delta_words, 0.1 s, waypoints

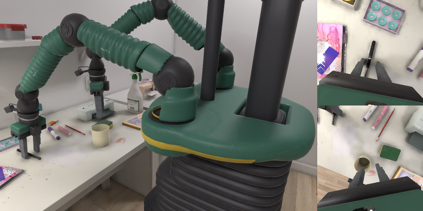R -249 351 875, 0 100 1, -10 -1 99, 40. L -503 474 744, -18 98 8, 41 0 91, 40. Base. Camera 1241, 1 34 94, 100 -2 0

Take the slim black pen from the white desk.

R right 0 tipaway 0 L right 1 up 1 tipaway 0 close 40 B500501500
